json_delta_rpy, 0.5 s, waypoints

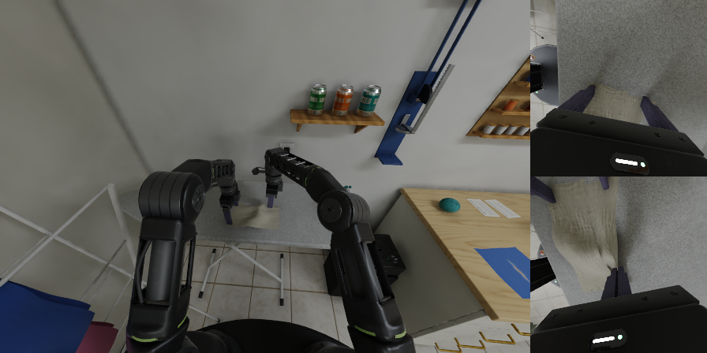R 612 24 918, -5 5 -100, 100 -1 -5, 2. L 570 199 893, -1 0 -100, 100 -6 -1, 99. Camera 58 6 1560, 76 6 -65, 8 -100 0

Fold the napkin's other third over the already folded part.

{"right": {"position": {"x": -2.7, "y": 29.7, "z": 0.6}, "rotation": {"roll": -0.4, "pitch": -2.4, "yaw": 0.0}, "grip": 0.00}, "left": {"position": {"x": -5.6, "y": 34.4, "z": -1.8}, "rotation": {"roll": 0.4, "pitch": 0.6, "yaw": 0.5}}}
